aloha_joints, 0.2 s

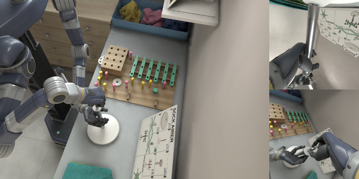R joints 77 78 -63 120 93 -83 1, 388 -225 1115, -1 0 -100, 76 65 -1, 7, tips 14 30 124, 18 61 126, 7 44 74, -10 41 65, -22 40 59. L joints -56 22 -22 48 -128 -63 10, 415 -218 981, 74 13 66, -30 94 15, 29, tips 15 -25 124, 21 -69 125, 4 -69 125, -13 -69 122, -27 -72 109. Torso joints 627. Base. Camera 623 -575 1893, -10 50 -86, 97 25 3
[-0.976, 0.387, -0.390, 0.832, -2.237, -1.095, 0.170, 0.31, 0.015, -0.025, 0.124, 0.021, -0.069, 0.125, 0.004, -0.069, 0.125, -0.013, -0.069, 0.122, -0.027, -0.072, 0.109, 1.341, 1.361, -1.098, 2.102, 1.618, -1.446, 0.019, 0.08, 0.014, 0.030, 0.124, 0.018, 0.061, 0.126, 0.007, 0.044, 0.074, -0.010, 0.041, 0.065, -0.022, 0.040, 0.059, 0.627, 0.000, 0.000, 0.000]

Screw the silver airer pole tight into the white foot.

[-0.976, 0.387, -0.390, 0.832, -2.237, -1.095, 0.170, 0.31, 0.015, -0.025, 0.124, 0.021, -0.069, 0.125, 0.004, -0.069, 0.125, -0.012, -0.069, 0.122, -0.027, -0.072, 0.109, 1.341, 1.360, -1.098, 2.102, 1.618, -1.445, 0.018, 0.01, 0.003, 0.035, 0.124, 0.027, 0.056, 0.126, 0.007, 0.044, 0.074, -0.010, 0.041, 0.065, -0.021, 0.040, 0.059, 0.627, 0.000, 0.000, 0.000]
